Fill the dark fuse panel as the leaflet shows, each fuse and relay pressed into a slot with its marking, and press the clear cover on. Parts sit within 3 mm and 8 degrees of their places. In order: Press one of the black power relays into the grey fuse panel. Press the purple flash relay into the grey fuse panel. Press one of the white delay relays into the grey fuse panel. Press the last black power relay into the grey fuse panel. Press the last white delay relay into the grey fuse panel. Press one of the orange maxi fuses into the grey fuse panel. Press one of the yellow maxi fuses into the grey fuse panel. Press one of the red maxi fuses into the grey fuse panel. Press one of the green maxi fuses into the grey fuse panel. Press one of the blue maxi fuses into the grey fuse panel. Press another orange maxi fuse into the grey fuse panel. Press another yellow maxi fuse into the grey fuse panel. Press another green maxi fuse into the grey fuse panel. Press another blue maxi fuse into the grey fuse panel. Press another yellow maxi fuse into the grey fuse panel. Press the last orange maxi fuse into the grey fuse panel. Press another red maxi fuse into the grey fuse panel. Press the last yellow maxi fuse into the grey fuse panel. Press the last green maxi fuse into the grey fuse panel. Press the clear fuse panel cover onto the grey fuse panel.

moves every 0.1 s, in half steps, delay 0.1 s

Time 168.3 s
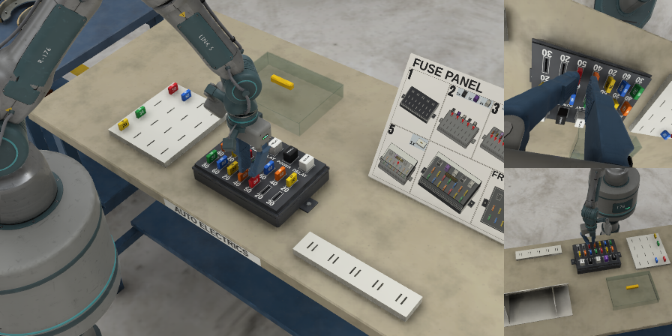C544 R471782544498600503424496565016e423636526

R408498568
R407498571500500500503
R407496570
R407496567500500500500
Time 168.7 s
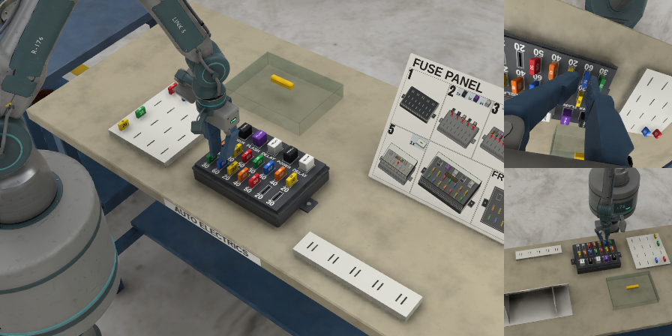C544 R452781559498600502424497565016e414633536

R407498567499500499500
R408498569
R408498571
R408496570500500500500
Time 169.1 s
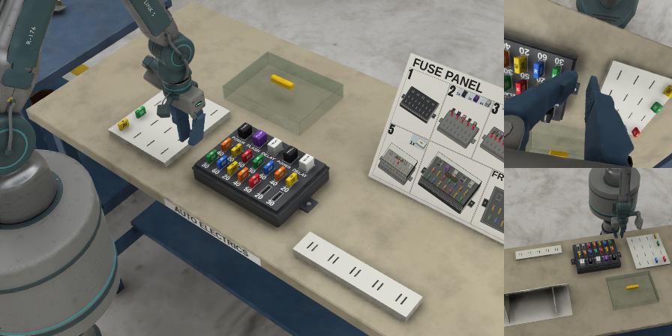C544 R433781573499600501424499565019e403631546

R406498569
R407498570502500499500
R410498570
R410498570
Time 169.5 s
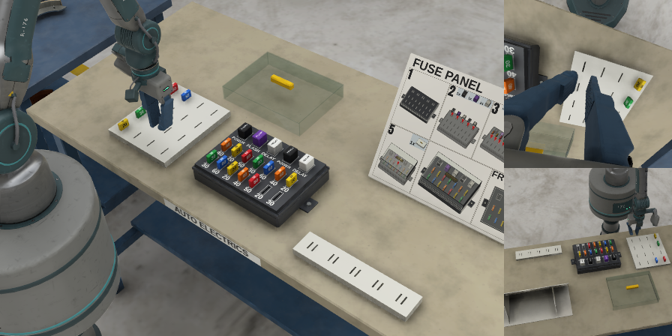C544 R414781587500600500424500566019e391631555

R410500570500500500500
R411506569
R425526557
R444546542
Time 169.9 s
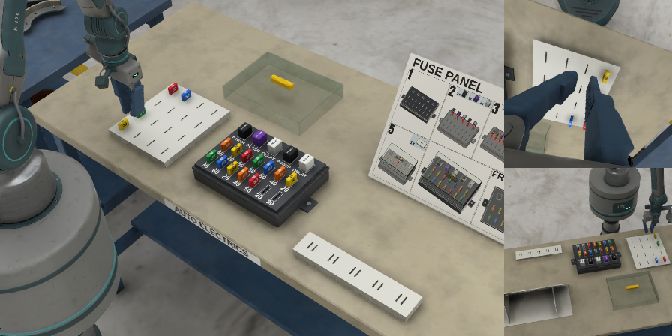C544 R396782602501600500424501566018e381634564

R470550523
R487538509
R497520500
hold
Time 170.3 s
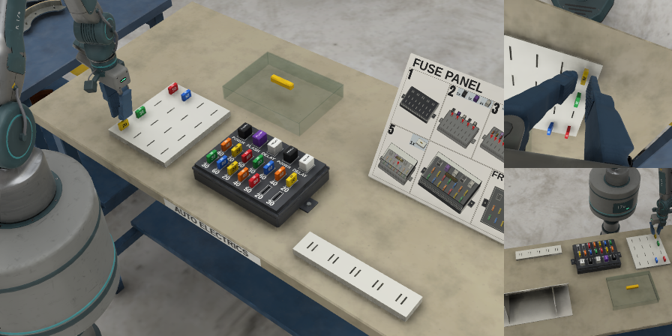C544 R390792606501600500424501566019e380640571

hold
hold
hold
hold
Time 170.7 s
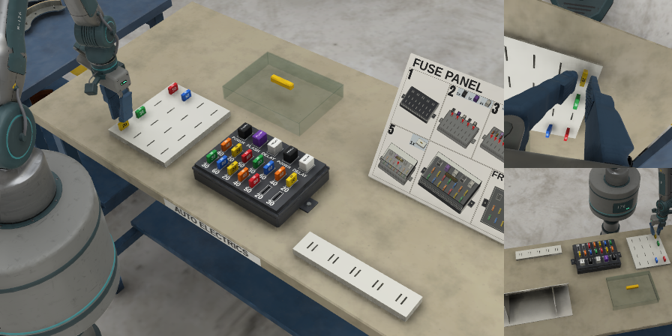C544 R390792606500600500424500566019e380640571

R503498497
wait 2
R500498497
hold
R500500497
R500508497
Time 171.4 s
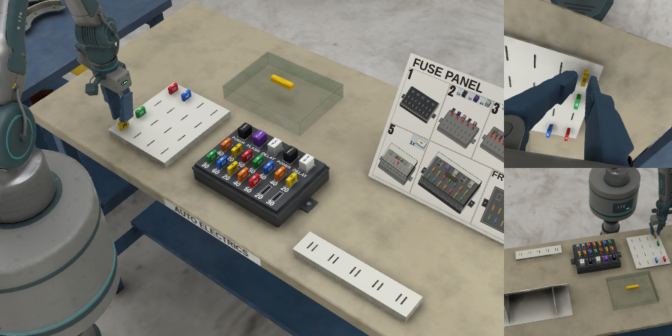C544 R390792606500600500424500566019e380640571

R500518497
R500526497
R503530497
R502524496
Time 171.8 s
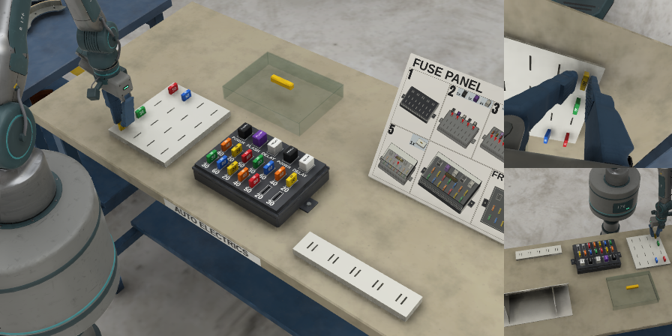C544 R390798606500600500424500566019e382644575

R502516496
R502506496
hold
hold
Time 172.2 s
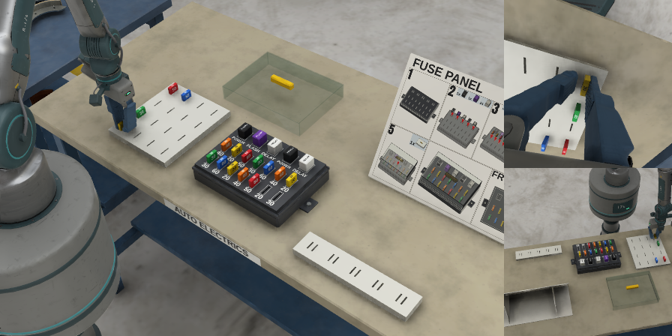C544 R391800606500600500424500566019e382646576

R500496497500500500481
hold
R500498497
hold
R500496497
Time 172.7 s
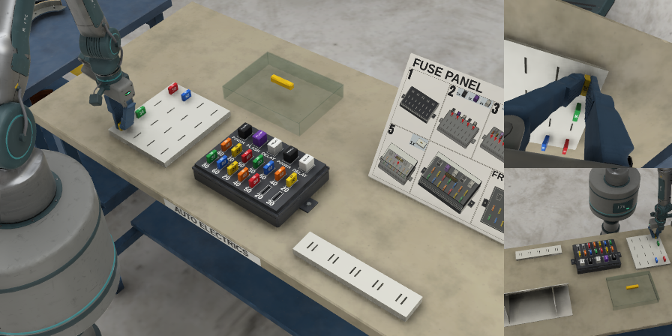C544 R391800606500600500424500565008e382646576

R500478497
R502452496
R508424491
R520408483
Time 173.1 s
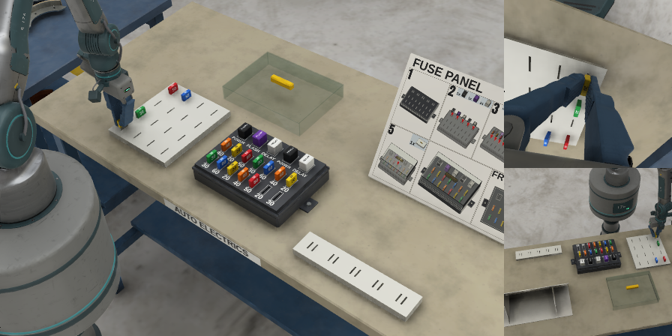C544 R391794605500600500424500565008e381639570

R544418465
R565442447
R581470435
R586486431501500502500
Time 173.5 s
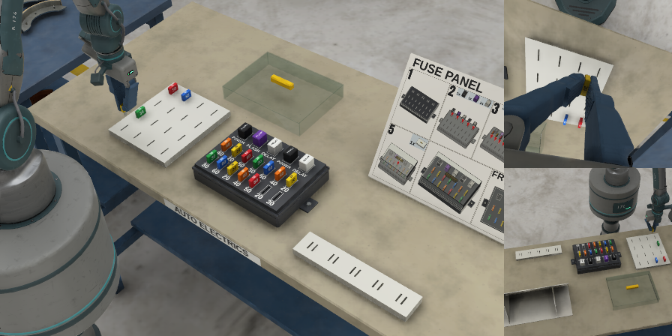C544 R401779597500600501424499565008e386630556

R587496430
R588498428500500500500
R589500429
R589500429
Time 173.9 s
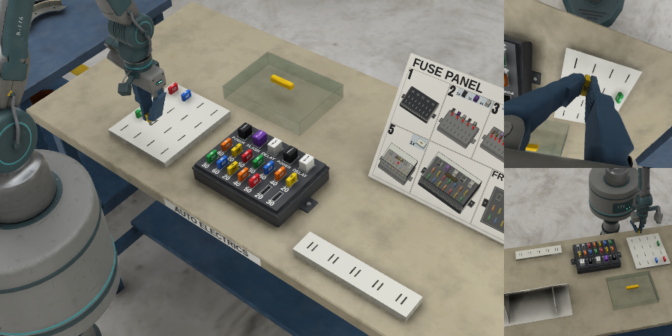C544 R419778583498600502424498565008e397629548

R587500429500500500500
R587498429
R588500430500500500500
R587500430
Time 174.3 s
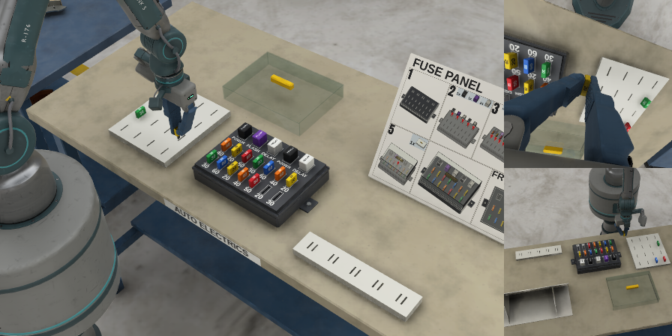C544 R438778569498600503424497565008e407630538

R587500430
R587500429500500500500
R587500429
R588500431
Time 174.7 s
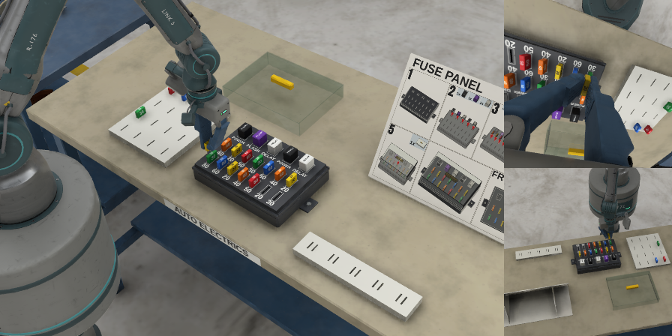C544 R456778555497600504424495565008e417633529

R588500430
R585502433
R578508437
R566518445
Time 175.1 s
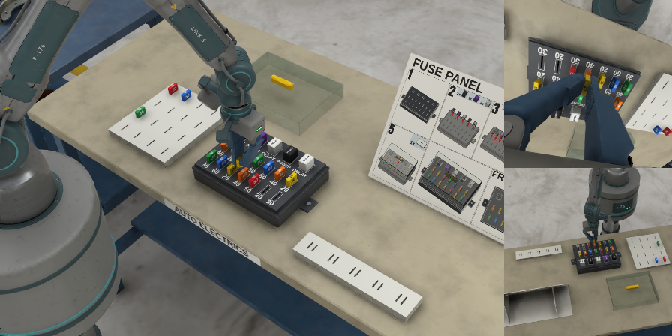C544 R475779541497600503424495565008e426637521

R541528465
R521530484
R504518496
hold
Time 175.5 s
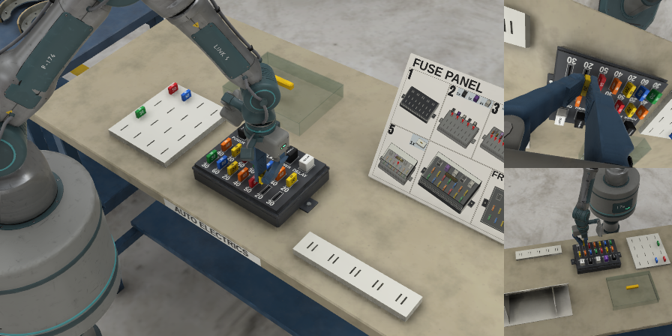C544 R483784534497600503424496565008e432642520

hold
hold
hold
hold
R496498501
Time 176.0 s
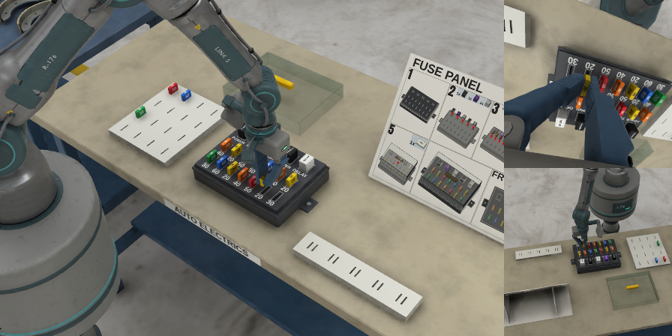C544 R483785534497600503424496565008e432642520

hold
hold
hold
R496504498
R494510500
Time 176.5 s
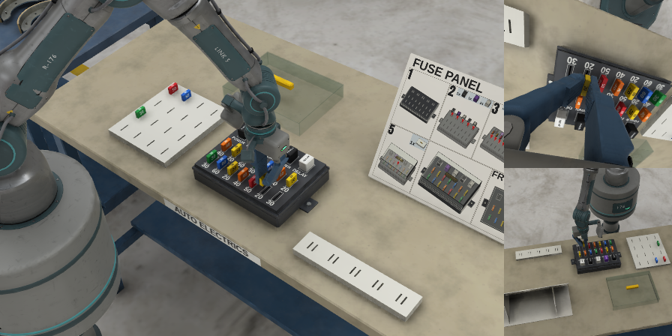C544 R483785535497600503424496565008e432643520

R496514501
R497512500
R499514499
R496514498
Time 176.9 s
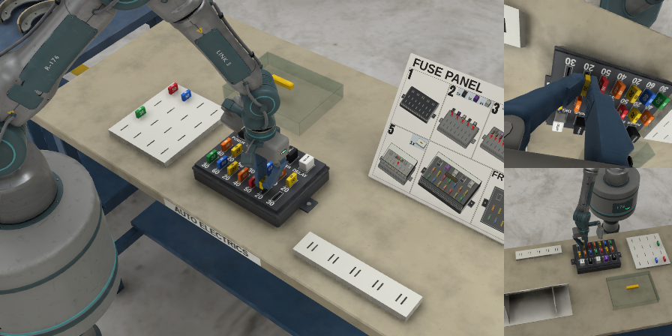C544 R482788535497600503424496565008e434645520

R497516500
R497518500
R497520500501500501500
R497520500
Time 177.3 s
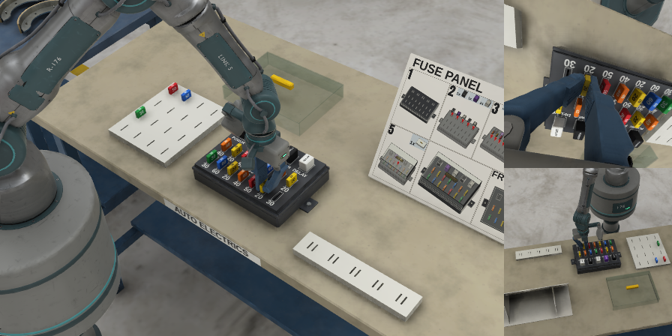C544 R482791535498600503424496565007e436647521

R496516498
R496512498
R496504498
R496496498
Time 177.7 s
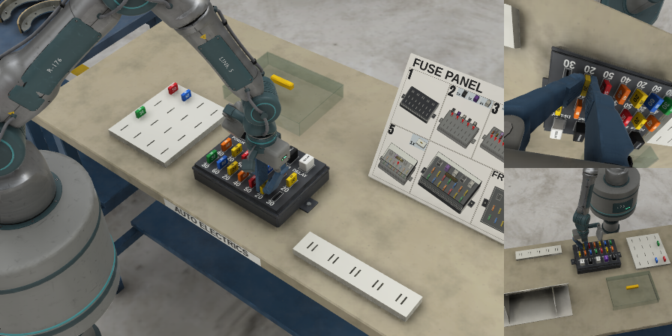C544 R483791535497600503424496565007e436647520

R496494498
hold
hold
R496496498500500500515
R496496498500500500508
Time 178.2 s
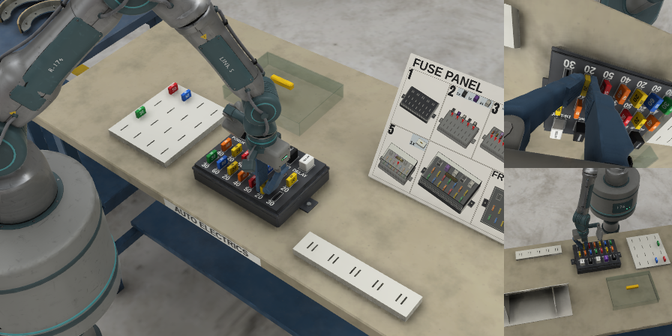C544 R483791535497600503424496565007e435646520

R494490500
R496480501
R499466501
R496458504
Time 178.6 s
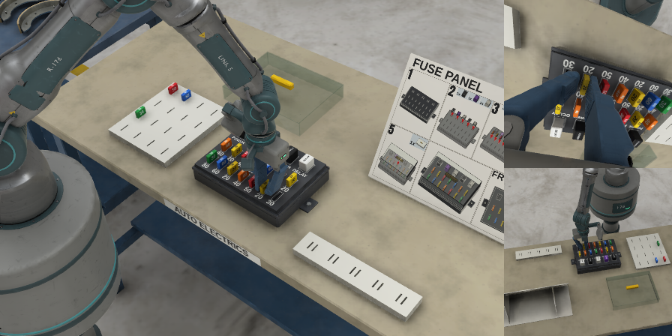C544 R482789535497600503424495565016e433644520

R481460515
R465466532
R444480554
R429490571
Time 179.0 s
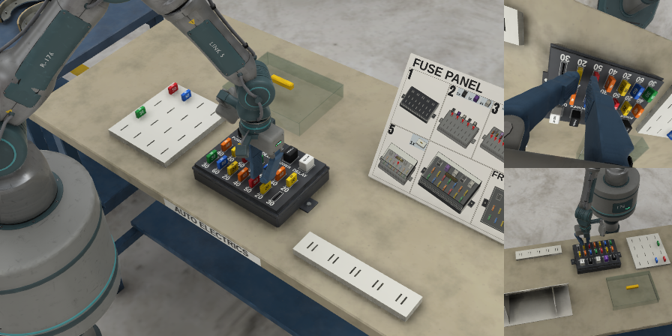C544 R478782539497600503424496565016e427639523

R422498577499500499500
R419496577499500499503
R420496578
R419496578
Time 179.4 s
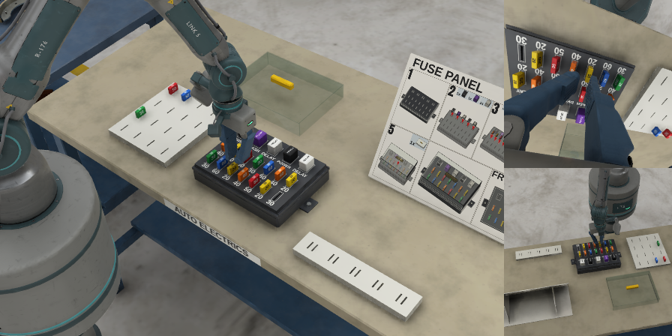C544 R462781555498600502424497565018e418635533

R419498578
R420498579500500500500
R420498579
R420498579500500500500
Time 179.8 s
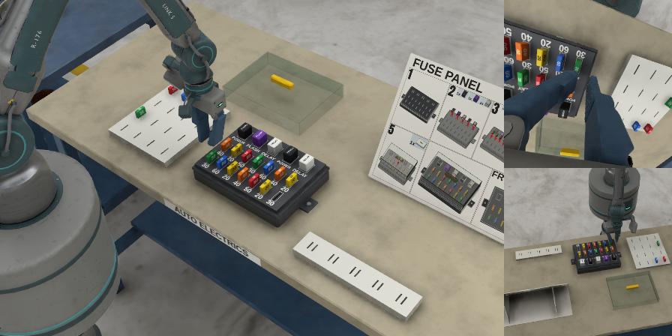C544 R445781572498600501424498565019e410634544

R419496577501500499500
R420496579501500499500
R420498578500500500500
R421500580500500500500
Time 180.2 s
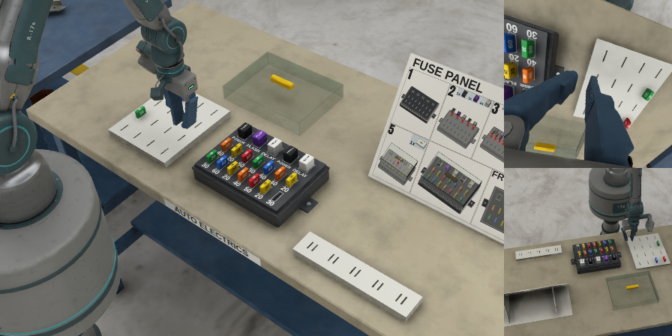C544 R429781588500600501425499566019e399634554

R421498580
R421498579
R420500579500500500500
R423508577
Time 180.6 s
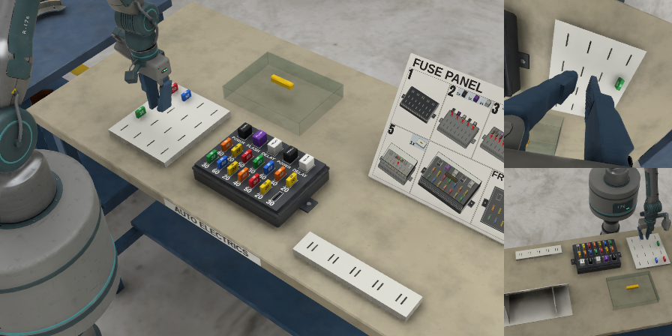C544 R412781605500600500425500566019e389636563

R436526563
R452544546
R474546525
R489536509
